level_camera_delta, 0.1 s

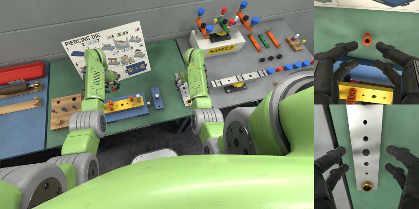R 170 788 456, 0 100 0, -98 0 -22, 68, tips 19 -43 147, 18 42 147, -18 42 146, -18 -43 147. L -268 763 428, 0 100 -1, 92 1 40, 29, tips 18 23 147, 18 -22 146, -18 -22 146, -18 22 147. Base. Head -13 67. Camera 833, 0 92 39, 100 0 0

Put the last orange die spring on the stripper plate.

R500500500500500500501t500500500i500500500m500500500r500500500 L499501501501500500499t500499500i500499500m500500500r500500500 E500500
